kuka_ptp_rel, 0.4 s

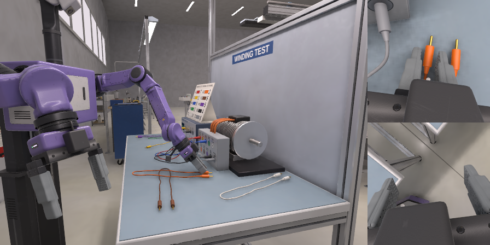R joints 152 99 29 114 -81 -93 65, 472 -475 166, 33 -10 -94, -30 -95 0, 94. L joints 105 -8 23 73 -102 -31 119, 665 62 23, 64 2 -77, 4 -100 0, 22. Torso joints 769. Base. Camera 708 -796 351, -14 98 -14, 99 14 -1

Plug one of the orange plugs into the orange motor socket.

R: PTP_REL {A1 0.02, A2 -0.21, A3 -0.13, A4 -0.08, A5 0.04, A6 0.17, A7 0.01}
L: PTP_REL {A1 -0.32, A2 -0.08, A3 -0.05, A4 -0.53, A5 0.35, A6 0.12, A7 -0.49}
